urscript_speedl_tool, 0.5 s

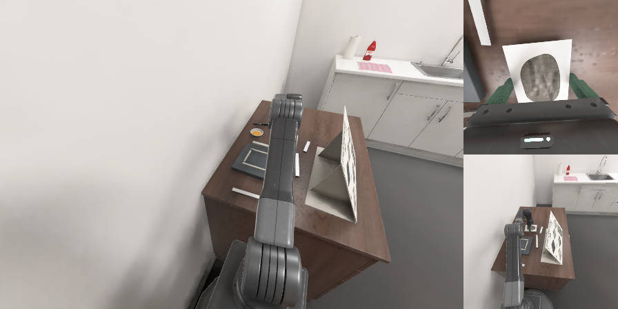R 310 630 841, 0 100 0, 34 0 94, 108. Base. Head 22 42. Camera 660, 0 67 74, 100 0 0

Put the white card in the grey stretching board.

speedl(in_tool([0.010, -0.039, -0.058, -0.01, 0.02, 0.02]), a=5)
rq_move(12)
set_base([0.000, 0.000, 0.000])
set_head([0.00, 0.00])
